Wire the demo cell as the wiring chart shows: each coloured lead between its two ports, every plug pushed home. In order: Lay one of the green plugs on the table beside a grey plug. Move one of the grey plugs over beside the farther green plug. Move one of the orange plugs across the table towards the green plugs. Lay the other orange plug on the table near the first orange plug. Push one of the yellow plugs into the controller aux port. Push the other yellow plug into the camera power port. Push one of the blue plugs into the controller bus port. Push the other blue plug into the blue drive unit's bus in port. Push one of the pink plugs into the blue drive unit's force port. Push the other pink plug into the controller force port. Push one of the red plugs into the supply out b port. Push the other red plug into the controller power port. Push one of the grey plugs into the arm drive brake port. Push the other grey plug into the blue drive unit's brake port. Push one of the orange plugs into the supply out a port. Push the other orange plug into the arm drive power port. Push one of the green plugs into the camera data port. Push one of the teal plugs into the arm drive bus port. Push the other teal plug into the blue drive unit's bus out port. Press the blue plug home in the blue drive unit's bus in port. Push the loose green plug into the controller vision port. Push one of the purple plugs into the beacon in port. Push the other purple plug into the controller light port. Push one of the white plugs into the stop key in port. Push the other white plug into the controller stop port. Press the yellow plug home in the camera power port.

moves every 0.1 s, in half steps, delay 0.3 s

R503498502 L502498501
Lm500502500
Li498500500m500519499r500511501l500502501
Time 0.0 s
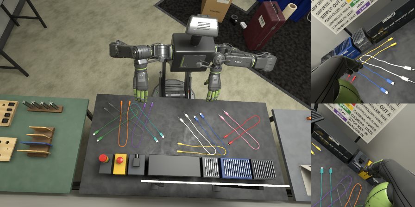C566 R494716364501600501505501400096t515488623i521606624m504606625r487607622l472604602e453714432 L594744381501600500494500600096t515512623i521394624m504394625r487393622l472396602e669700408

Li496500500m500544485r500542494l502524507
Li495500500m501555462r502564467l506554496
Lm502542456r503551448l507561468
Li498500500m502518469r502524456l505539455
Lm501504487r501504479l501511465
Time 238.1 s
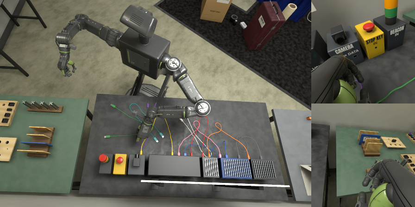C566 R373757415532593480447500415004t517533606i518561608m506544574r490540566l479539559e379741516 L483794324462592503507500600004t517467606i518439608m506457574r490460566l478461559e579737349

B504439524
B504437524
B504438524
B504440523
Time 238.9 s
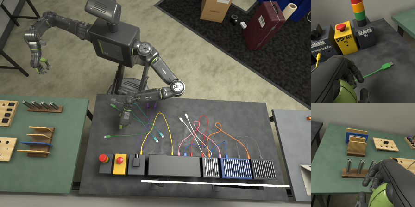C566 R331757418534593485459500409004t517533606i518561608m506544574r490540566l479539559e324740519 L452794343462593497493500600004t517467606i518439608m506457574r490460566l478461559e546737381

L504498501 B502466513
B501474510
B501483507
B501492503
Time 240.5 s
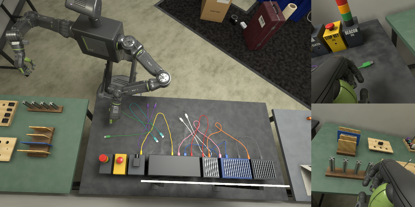C566 R311757417535593487465500406004t517533606i518561608m506544574r490540566l479539559e293740517 L437794350463593495486500599004t517467606i518439608m506457574r490460566l478461559e524737397

L520554419e476514482
L513560457
L505538484497498500500
L501514498
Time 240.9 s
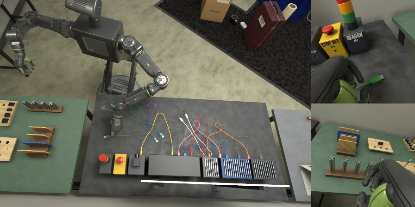C566 R310757417535593487465500406004t517533606i518561608m506544574r490540566l479539559e293740517 L441800330463593496486499599004t517467606i518439608m506457574r490460566l478461559e521738394

hold
hold
L489514491500502500500
L478530483
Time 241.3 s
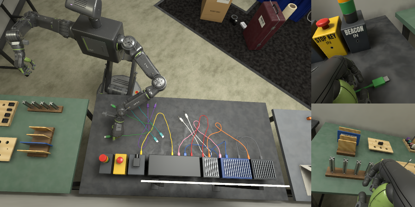C566 R311757417535593487465500406004t517533606i518561608m506544574r490540566l479539559e293741517 L442808326463593495486500599004t517467606i518439608m506457574r490460566l478461559e518741392

L481536488500502500500
L495532496500502500500
L502518501
hold
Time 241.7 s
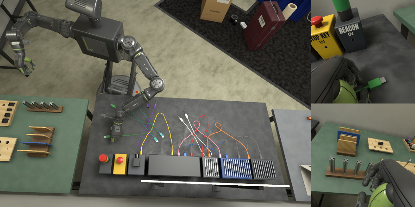C566 R311757417535593487465500406004t517533606i518561608m506544574r490540566l479539559e293741517 L439812324463593495487500599004t517467606i518439608m506457574r490460566l478461559e515743391

L502502504
Lt500500501
Lt500496501i500505500
hold
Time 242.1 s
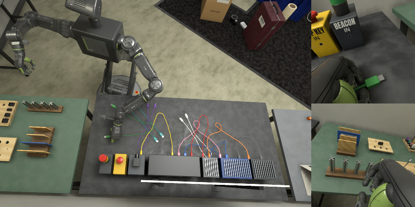C566 R311757417535593487465500406004t517533606i518561608m506544574r490540566l479539559e293741517 L438815324463593495488500599004t517467606i518439608m506457574r490460566l478461559e513746390

Li501505500
Lt500498500i501505500
Li501505500
Lt500502499i500501499
Lt500497498i501505497m500500498r500500498l501500499
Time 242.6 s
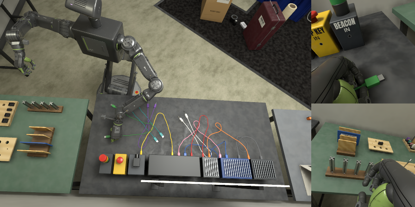C566 R310757417535593487465500406004t517533606i518561608m506544574r490540566l479539559e293741517 L438815324463593495488500599000t518463606i518443608m506457574r490460566l478461559e514746390

Lt500492496i501508495m500500497r500500497l501500497
L502500501t501491496i502509496m500500497
L502492501m500500497r500500497l501500497
L502480501m500500497r500500497l501499498
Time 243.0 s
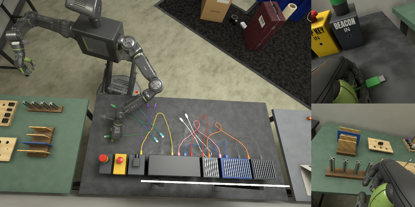C566 R310757417535593487465500406004t517533606i518561608m506544574r490540566l479539559e293741517 L438815324463593495488500599000t518464606i519446607m506457574r490460566l478461559e513746390

L504458501i497506497m500500497l501499498
L509442502499498502500t500495498i495503498m500500497r500500497l500500498e516470505
L513440503497488513500t501496499m500500497l500500498e523478513
L516446505496478525500m500500497r500499497l500500498e533490523
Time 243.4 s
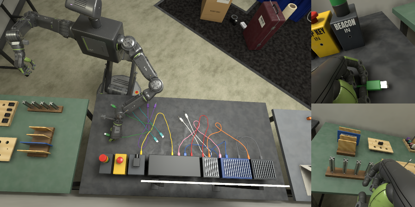C566 R310757417535593487465500406004t517533606i518561608m506544574r490540566l479539559e293741517 L438814324463593496488500599000t517463605i525449607m506457569r490460562l479461555e514745390

L529442508493468535500e543500536
L539432508487460543500m500499498l500499499e550502546
L551426509483456545500t501495498r499499499e553496552
L559426513478456544500t501494497i501506497m500499499l500499499
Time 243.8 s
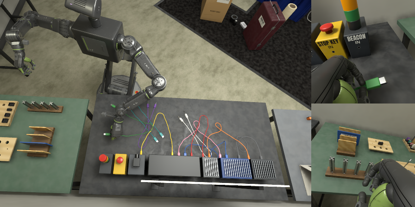C566 R310757417535593487465500406004t517533606i518561608m506544574r490540566l479539559e293740517 L440802324455589490479500598000t517463606i519447608m506457566r490460559l479460553e519741393

L567424512474456543500t501493496i501507496m500499499r500499499l500499499
L574424512471456541500t502492496r500499499
L581424513471458538500t502491496i502508495
L581428513471462531500t502490495i502509494r500499499
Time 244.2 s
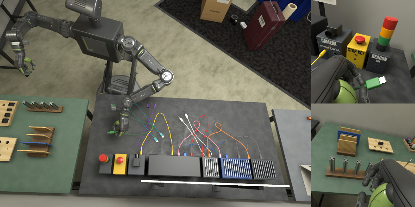C566 R311757417535593487465500406004t517533606i518561608m506544574r490540566l479539559e293741517 L450786325437568463449501586000t517463606i519447608m506456564r490459557l479459552e530740404

L561446509478472521500
L539464505485482513500e512508524
L528474504490488510500t502492496i501508496e510524526
L530478503491488508500t501493496i501507496e508530526
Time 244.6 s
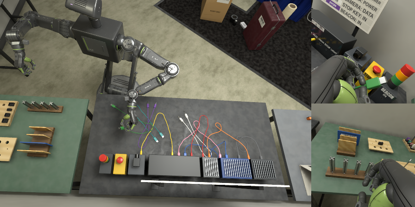C566 R311757417535593487465500406004t517533606i518561608m506544574r490540566l479539559e293741517 L467768326439539431425501567000t517462606i521448608m506455563r490458557l478458551e538737415

L532476505489488507500t501496498i500504498e506528525
L532474505489488507500e504528524
L538464507488486509500e505526526
L548448510483480509500e507532533
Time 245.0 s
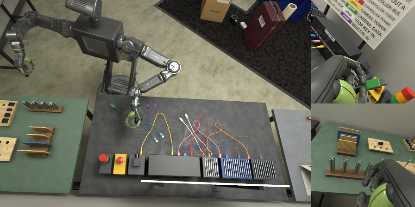C566 R311757417535593487465500406004t517533606i518561608m506544574r490540566l479539559e293740517 L474761327444527422419500558000t517462606i522448608m506455563r490457556l478458551e541740421

L559436513479476511500e503536532
L562422515476476512500t501495498i500505497e494554534
L564402519473474512500t501494497i500506496e479582530
L560386524471472511500t501493497i500507496e461596508
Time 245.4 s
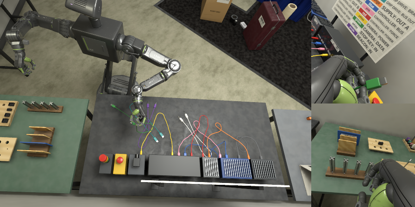C566 R311757417535593487465500406004t517533606i518561608m506544574r490540566l479539559e293740517 L482753328452516414413500549000t517463606i520448608m506455563r490457556l478458551e542746427

L549380525473472509500t502492496i501508495e446592478
L534374529474474508500t502491495e435574447
L521370529474476505500t502490495i502509494e450528428
L512368530474478505500e473478421
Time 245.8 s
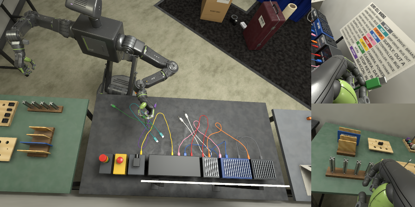C566 R311757417535593487465500406004t517533606i518561608m506544574r490540566l479539559e293740517 L496732332468496405405500532000t516463606i519448608m506455563r490457556l478458551e538761432

L510368533476480504500t502492496i502508495e487446422
L512368537479480501500t502495497i501505497e489436426
L512368537480482500500t502496498i501504498e484430429
L510366536480484500500e476428430
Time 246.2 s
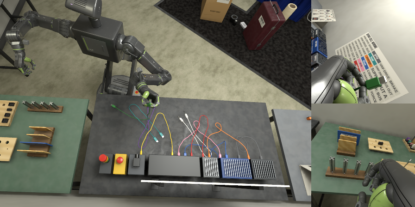C566 R311757417535593487465500406004t517533606i518561608m506544574r490540566l479539559e293740517 L502704338487476404401500514000t516462606i519448608m506455563r490457556l478458551e528767418

L511366539480484500500e470426434
L509366540480486500500t501495498e467422439
L508366542483486499500e465418445
L510366543484486498500e461416452
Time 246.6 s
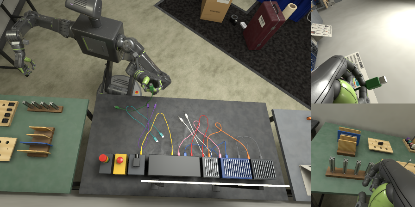C566 R311757417535593487465500406004t517533606i518561608m506544574r490540566l479539559e293740517 L505675346500462408400500499000t517463606i519448608m506455563r490457556l478458551e525753402

L510366543484488498500t502493497i501506496e459412461
Re500498503 L509376540484490498500i501507496e464416472
L509386537487490497500t502492496i501508495e466420481
L508406532490492497500t502491495e470432489
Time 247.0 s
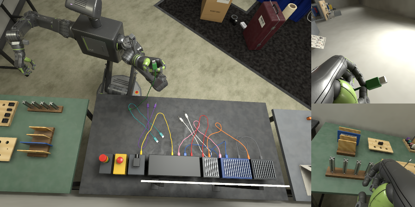C566 R311757417535593487465500406004t517533606i518561608m506544574r490540566l479539559e293740517 L508646354511451414401500488000t517463606i519448608m506455563r490457556l478458551e516734390

L506422528490494497500t502490495i502509495e476446494
L505450516e487470497
L504480505
Lt501493496i501507496
